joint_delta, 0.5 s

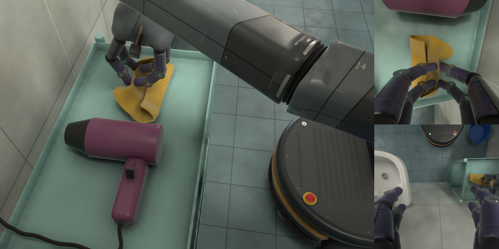R joints 113 30 -93 85 109 -100 -34, 680 -91 1123, 0 0 -100, 0 100 0, 151, tips 22 -87 176, 22 87 176, -22 87 176, -22 -87 176. L joints 67 47 -65 83 -114 84 31, 721 218 856, 24 0 -97, 97 -1 24, 0, tips 22 13 175, 22 -7 170, -22 -10 173, -22 11 173. Torso joints 572. Camera 538 698 1356, 9 -58 -81, -99 -15 -1

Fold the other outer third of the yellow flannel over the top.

R500500500500499500500500 L452592500656435404588499t500479490i500522489m500527486r500472486
